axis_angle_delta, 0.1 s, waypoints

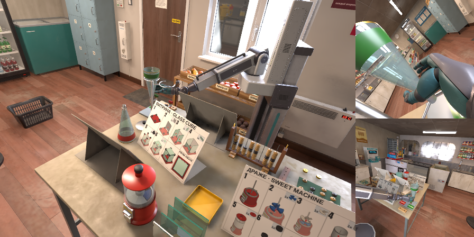R 785 271 177, 77 64 -6, 64 -77 2, 65, tips 15 8 122, 21 89 122, 4 86 123, -13 84 120, -27 81 106. Base. Camera 451 1617 845, 8 -83 -55, -99 -15 7

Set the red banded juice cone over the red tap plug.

position: -3.9 -4.3 0.9; gripper: 8.6; thumb: 0.0 -1.1 0.0; index: 0.0 1.2 -0.2; middle: 0.0 1.3 0.0; ring: 0.0 1.3 0.0; little: -0.1 1.6 -0.5
base: 0.0 0.0 -0.1
